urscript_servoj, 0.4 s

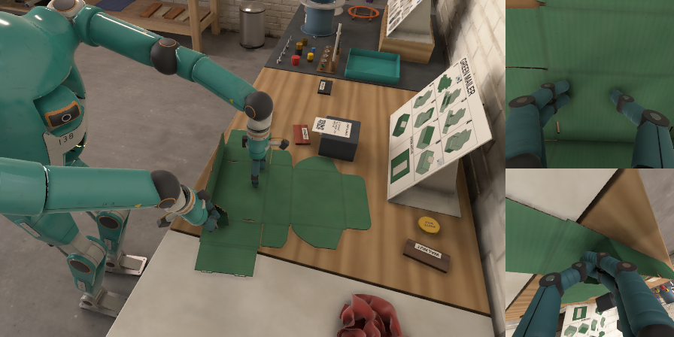R joints 112 65 -111 94 118 -31 -94, 579 -155 49, 24 44 -87, -64 74 20, 0, tips 0 0 142, 12 -1 144, -12 -1 144. L joints 103 14 -75 21 -93 82 -57, 653 51 19, 1 1 -100, 8 -100 -1, 60, tips 0 39 145, 12 -38 146, -12 -38 146. Torso joints 432. Base. Camera 775 -666 742, -13 71 -70, 98 20 1
servoj([1.9513, 1.1427, -1.9327, 1.6385, 2.0649, -0.5421, -1.6363]) # right
rq_move(255) # right
set_thumb([0.000, 0.000, 0.142]) # right
set_index([0.012, -0.001, 0.144]) # right
set_middle([-0.012, -0.001, 0.144]) # right
servoj([1.8022, 0.2390, -1.3065, 0.3720, -1.6190, 1.4352, -0.9914]) # left
rq_move(134) # left
set_thumb([0.000, 0.039, 0.145]) # left
set_index([0.012, -0.038, 0.146]) # left
set_middle([-0.012, -0.038, 0.146]) # left
set_torso([0.432])
set_base([0.000, 0.000, 0.0000])

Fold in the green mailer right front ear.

servoj([1.8424, 1.0384, -1.7482, 1.3956, 2.2780, -0.8292, -2.0473]) # right
rq_move(254) # right
set_thumb([0.000, 0.019, 0.129]) # right
set_index([0.012, -0.016, 0.135]) # right
set_middle([-0.012, -0.017, 0.134]) # right
servoj([1.7886, 0.2158, -1.3051, 0.3245, -1.6164, 1.4154, -1.0186]) # left
rq_move(126) # left
set_thumb([0.000, 0.042, 0.145]) # left
set_middle([-0.012, -0.041, 0.148]) # left
